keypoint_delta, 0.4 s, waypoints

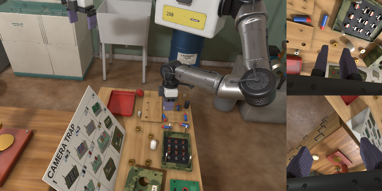R -233 331 872, 0 100 0, 84 0 -55, 94. L 138 641 726, 1 99 -16, 8 -16 -98, 26. Base. Camera 803, 3 63 78, 100 -4 0

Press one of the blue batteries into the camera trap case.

R500500500 L517581532482497493499500492 B500500500
